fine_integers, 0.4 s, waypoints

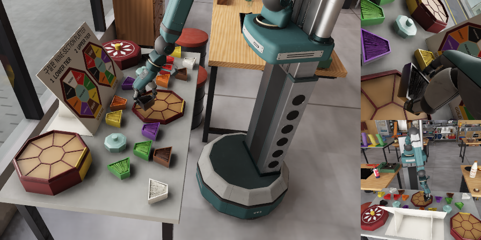R 587 104 81, -9 -11 -99, 95 30 -12, 36, tips 15 12 124, 15 82 125, 6 45 63. Base. Camera 646 1031 793, -16 -73 -67, -98 19 3
58671,10439,8070,-18431,-25215,2297,3636,1516,1183,12432,1467,8162,12513,639,4477,6281,0,0,0

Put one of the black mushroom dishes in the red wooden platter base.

58994,9736,7021,-17527,-26984,2642,2162,1621,2542,12254,1582,6853,12414,638,4483,6339,0,0,0
